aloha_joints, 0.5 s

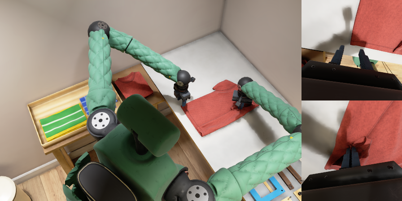R joints 90 23 -114 86 89 -68 -140, 837 -38 22, 2 -4 -100, -42 91 -5, 3. L joints 101 52 -124 122 -98 63 -131, 618 237 61, -2 -3 -100, -35 -94 4, 44. Torso joints 700. Base. Camera -273 -394 1620, 41 41 -82, 67 -74 -4
[1.755, 0.912, -2.170, 2.135, -1.702, 1.102, -2.282, 0.40, 1.577, 0.400, -1.987, 1.508, 1.554, -1.183, -2.451, 0.03, 0.700, 0.000, 0.000, 0.000]

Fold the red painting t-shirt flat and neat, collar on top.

[1.755, 0.912, -2.170, 2.135, -1.702, 1.102, -2.282, 0.40, 1.576, 0.398, -1.987, 1.508, 1.554, -1.184, -2.449, 0.00, 0.700, 0.000, 0.000, 0.000]
